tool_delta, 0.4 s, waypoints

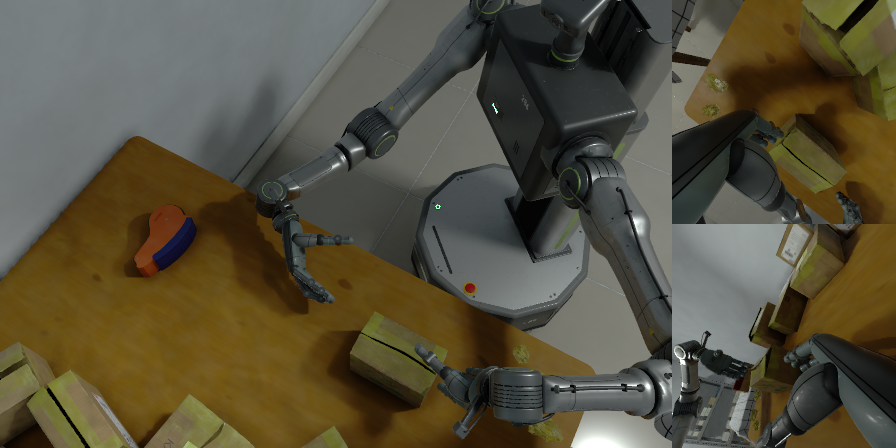R -31 1265 588, 93 -7 -37, -35 25 -90, 114, tips 18 -13 147, 25 124 148, 5 125 149, -15 125 145, -33 123 122. L 157 1170 330, -61 47 64, -42 -87 25, 114, tips 18 13 147, 25 -124 148, 5 -125 149, -15 -125 145, -33 -123 122. Camera 2127, -2 87 48, 100 3 0

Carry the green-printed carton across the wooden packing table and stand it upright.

R500500500t500500500i500500500 L517447512496513474500t500500500i500500500m500500500
